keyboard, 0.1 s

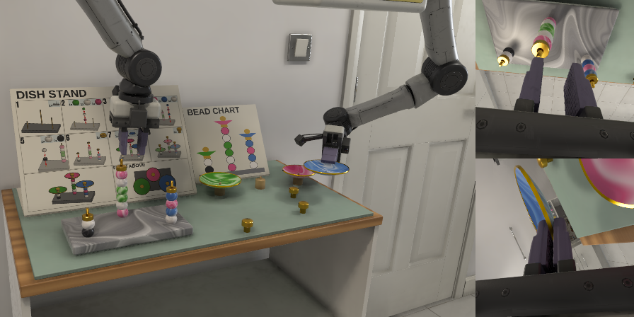R 271 388 1293, -26 44 -86, 12 90 42, 4. L -208 293 1006, -9 100 3, 93 7 37, 27. Base. Camera 1304, 2 29 96, 100 -5 0

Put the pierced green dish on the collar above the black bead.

R> x4 L> d8 f6 w6 i1 e3 j2 x3
